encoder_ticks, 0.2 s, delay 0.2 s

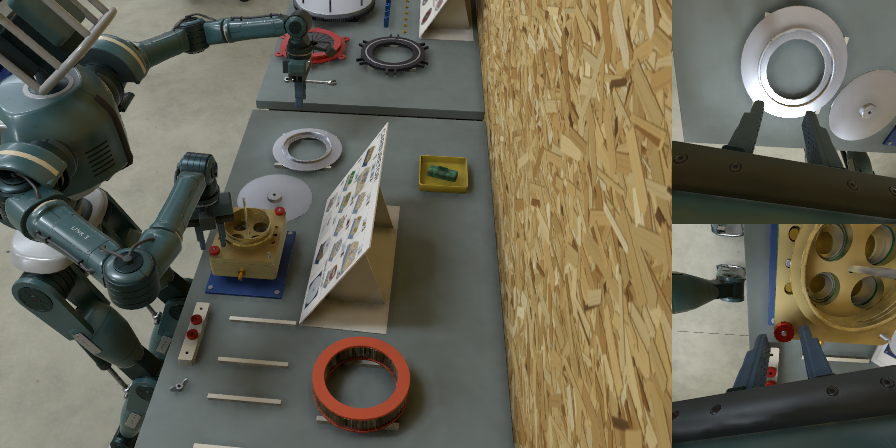R joints 84 35 -88 122 -95 91 159, 350 -90 954, 0 0 -100, 95 32 0, 33. L joints 56 69 -45 80 87 -100 8, 456 472 973, 0 -18 -98, 2 -98 18, 43. Torso joints 406. Base. Camera 769 -1126 2019, -10 72 -68, 99 12 -1
3009,2441,1046,3436,971,3087,3856,33,2691,2839,1536,2960,3034,915,2138,43,406,0,0,2048

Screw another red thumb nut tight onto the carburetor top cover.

3021,2460,1057,3448,988,3096,3757,33,2691,2839,1536,2960,3034,915,2139,43,406,0,0,2048
